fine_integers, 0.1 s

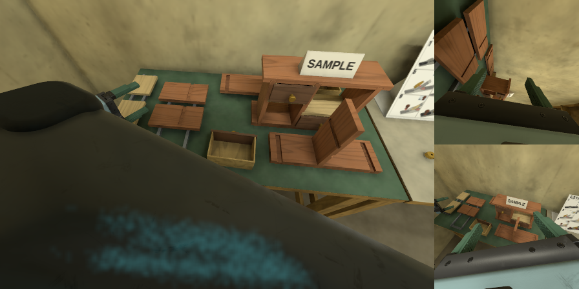R 377 -187 490, 67 56 -50, 72 -66 22, 110. L 358 428 169, 97 -22 -8, 8 -2 100, 84. Base. Head 28 58. Camera 123 32 535, 47 25 -85, 47 -88 0
37683,-18689,49040,-22611,-11577,-14385,11000,35795,42753,16913,13764,10933,10082,8365,0,0,0,4889,10133

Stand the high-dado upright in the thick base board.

37701,-18690,48993,-22619,-11579,-14379,11000,34627,44227,16528,13643,11419,10415,8365,-6,-4,-4,4920,10121
